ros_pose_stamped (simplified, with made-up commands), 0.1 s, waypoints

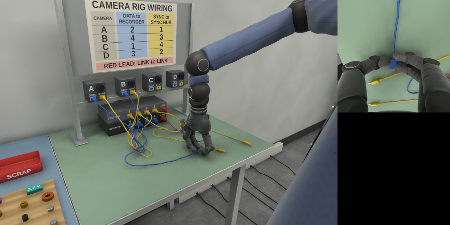R 660 -191 804, 0 -7 -100, 100 4 0, 8, tips 0 -18 158, 15 8 160, -15 15 160. Base. Camera 63 336 1296, 78 -50 -38, -53 -85 2
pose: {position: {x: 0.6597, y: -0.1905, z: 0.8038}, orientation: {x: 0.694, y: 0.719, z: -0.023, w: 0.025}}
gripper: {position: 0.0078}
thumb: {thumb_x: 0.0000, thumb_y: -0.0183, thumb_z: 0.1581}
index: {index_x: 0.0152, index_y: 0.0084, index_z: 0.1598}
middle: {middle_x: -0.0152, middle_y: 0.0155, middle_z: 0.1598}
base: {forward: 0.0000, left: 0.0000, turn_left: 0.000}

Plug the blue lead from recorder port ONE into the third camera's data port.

pose: {position: {x: 0.6597, y: -0.1905, z: 0.8078}, orientation: {x: 0.691, y: 0.722, z: -0.023, w: 0.026}}
gripper: {position: 0.0000}
thumb: {thumb_x: 0.0000, thumb_y: -0.0032, thumb_z: 0.1486}
index: {index_x: 0.0152, index_y: -0.0043, index_z: 0.1522}
middle: {middle_x: -0.0152, middle_y: 0.0026, middle_z: 0.1523}
